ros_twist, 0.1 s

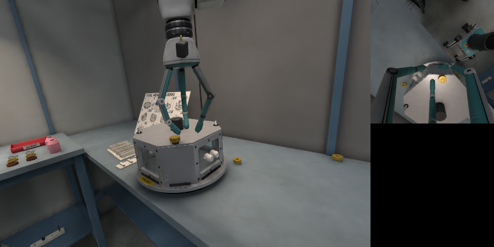R 457 -280 213, -1 2 -100, -30 95 2, 42, tips 0 -27 199, 24 13 199, -24 15 200. Base. Camera 170 -572 328, 67 70 -25, 70 -71 -10

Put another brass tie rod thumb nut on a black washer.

twist: {linear: {x: -0.011, y: -0.173, z: 0.008}, angular: {x: 0.03, y: 0.05, z: 1.67}}
gripper: {position: 0.042}
thumb: {thumb_x: 0.000, thumb_y: 0.000, thumb_z: 0.000}
index: {index_x: 0.000, index_y: 0.000, index_z: 0.000}
middle: {middle_x: 0.000, middle_y: 0.000, middle_z: 0.000}
cmd_vel: {linear: {x: 0.000, y: 0.000}, angular: {z: 0.00}}
